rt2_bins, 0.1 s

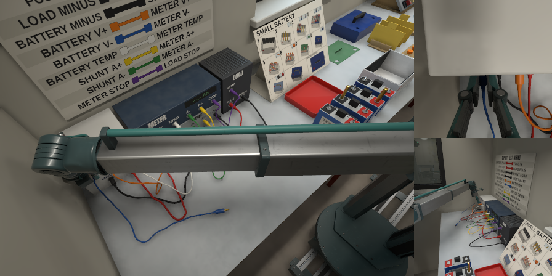R 868 -710 125, 1 -35 -94, -100 -1 -1, 11. Base. Camera 753 -233 700, -33 -51 -80, -79 61 -6

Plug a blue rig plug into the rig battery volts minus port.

0 128 128 128 128 128 128 194 128 128 128
